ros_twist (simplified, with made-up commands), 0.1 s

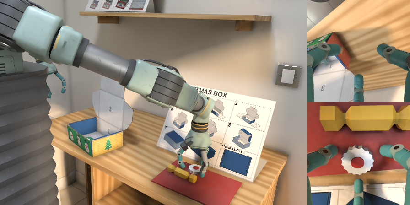R 525 -467 22, -1 0 -100, 59 80 0, 77, tips 0 -46 147, 40 23 147, -40 23 147. L 442 243 192, 12 -22 -97, 11 97 -20, 66, tips 0 41 147, 36 -20 147, -35 -20 147. Base. Camera -270 -809 540, 79 53 -31, 57 -82 3

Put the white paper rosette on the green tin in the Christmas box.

right_twist: {linear: {x: 0.000, y: 0.000, z: 0.000}, angular: {x: 0.00, y: 0.00, z: 0.00}}
right_gripper: {position: 0.072}
right_thumb: {thumb_x: 0.000, thumb_y: 0.041, thumb_z: 0.000}
right_index: {index_x: -0.032, index_y: -0.010, index_z: 0.001}
right_middle: {middle_x: 0.033, middle_y: -0.021, middle_z: 0.000}
left_twist: {linear: {x: 0.000, y: 0.000, z: 0.000}, angular: {x: 0.00, y: 0.00, z: 0.00}}
left_gripper: {position: 0.067}
left_thumb: {thumb_x: 0.000, thumb_y: 0.000, thumb_z: 0.000}
left_index: {index_x: 0.000, index_y: 0.000, index_z: 0.000}
left_middle: {middle_x: 0.000, middle_y: 0.000, middle_z: 0.000}
cmd_vel: {linear: {x: 0.000, y: 0.000}, angular: {z: 0.00}}
